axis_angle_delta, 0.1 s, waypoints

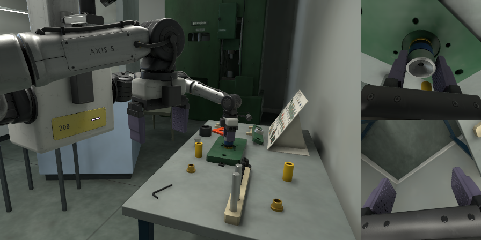R 504 -126 1138, 0 0 -100, 30 96 0, 94. L 392 589 898, 0 0 -100, 60 -80 0, 43. Base. Camera 791 -517 1288, -50 82 -26, 85 52 1

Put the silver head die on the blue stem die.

right position: 0.0 0.0 0.0
left position: 0.0 0.0 -0.2; rotation: -0.86 0.18 0.47 0.1; gripper: 5.3
base: 0.0 0.0 0.0
